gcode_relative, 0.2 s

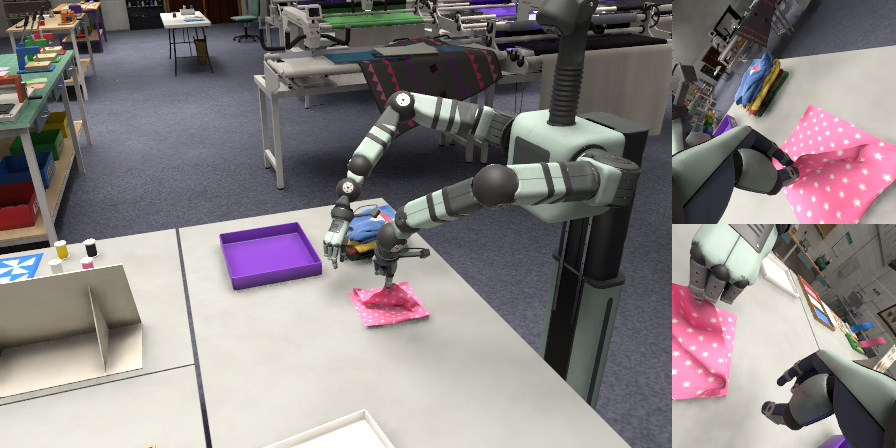R 589 -169 103, 0 0 -100, 70 71 0, 15, tips 13 20 104, 13 59 105, 6 37 62, -8 34 55. L 494 -40 87, 1 7 -100, 15 99 7, 0, tips 12 -35 103, 15 -42 104, 5 -38 52, -8 -36 47. Base. Camera 989 1164 893, -26 -86 -44, -95 30 -3

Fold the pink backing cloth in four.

T1 G91 G1 X0.0 Y0.0 Z0.0 A0.0 B0.0 C0.0 S14.7
T2 G91 G1 X-10.4 Y-10.4 Z1.0 A1.0 B-0.5 C-1.9 S0.0
